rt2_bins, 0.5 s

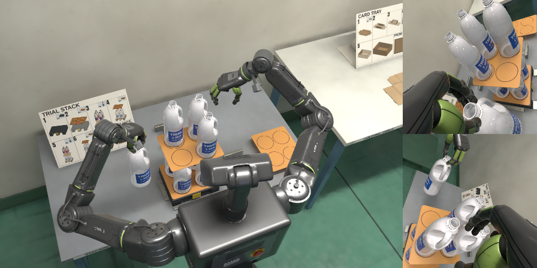R 484 -192 600, 2 1 -100, 41 91 2, 52, tips 15 13 124, 24 80 125, 7 81 125, -10 40 66, -21 39 59. L 463 165 509, -1 -1 -100, -64 77 0, 20, tips 15 -29 124, 23 -65 125, 6 -65 125, -10 -42 56, -22 -42 51. Base. Camera -391 310 1684, 56 -26 -79, -38 -92 4

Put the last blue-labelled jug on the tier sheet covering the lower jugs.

0 128 128 128 128 128 128 118 128 128 128 128 128 128 128 128 128 128 128 128 128 128 128 128 50 179 128 129 107 241 128 128 128 128 128 128 128 128 128 128 128 128 128 128 128 128 128 128
